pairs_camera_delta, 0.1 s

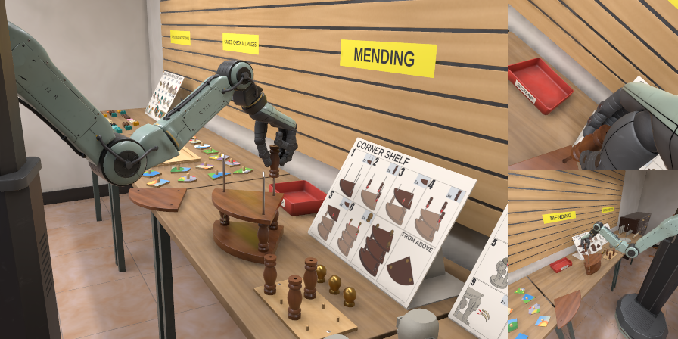R 53 -27 1318, 1 96 29, 86 -15 48, 16, tips 19 38 148, 30 74 149, 8 74 149, -14 52 67. Base. Camera 576, 0 -96 -29

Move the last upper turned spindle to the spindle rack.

position x=+1 y=-19 z=-6 rotation rx=-0.1 ry=-0.1 rz=+0.1 grip=-15 thumb thumb_x=+3 thumb_y=+28 thumb_z=-10 index index_x=-2 index_y=-13 index_z=-4 middle middle_x=-1 middle_y=-13 middle_z=-5 ring ring_x=+0 ring_y=+0 ring_z=-1 | base forward=+0 left=+0 turn_left=+0.0
